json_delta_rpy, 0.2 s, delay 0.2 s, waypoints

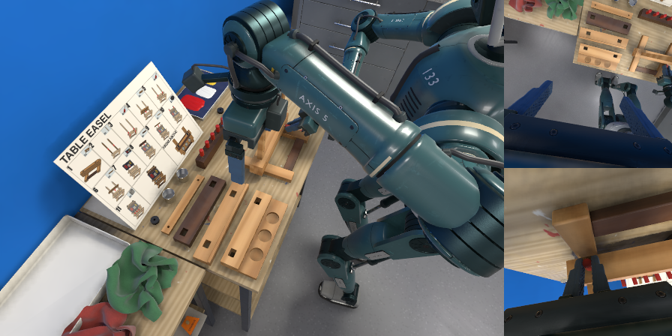R 423 -97 43, 69 1 -72, -2 100 -1, 13. L 375 373 489, 0 0 -100, 0 -100 0, 110. Base. Camera 248 690 921, 21 -53 -82, -92 -39 1

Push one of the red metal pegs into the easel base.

{"right": {"position": {"x": 2.1, "y": 0.1, "z": 0.0}, "rotation": {"roll": 0.4, "pitch": 0.4, "yaw": -0.5}, "grip": 0.00}, "left": {"position": {"x": 0.2, "y": 0.2, "z": 0.4}}, "base": {"forward": 0.1, "left": 0.1, "turn_left": 0.0}}
